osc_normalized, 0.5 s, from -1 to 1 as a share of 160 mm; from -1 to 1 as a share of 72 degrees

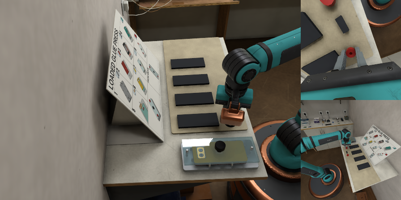R 372 257 22, 0 0 -100, -100 -7 0, 26. Camera 380 974 832, 25 -64 -73, -95 -31 -5

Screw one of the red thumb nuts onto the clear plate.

[0.000, 0.002, 0.249, 0.000, 0.002, 0.000, 0.70]
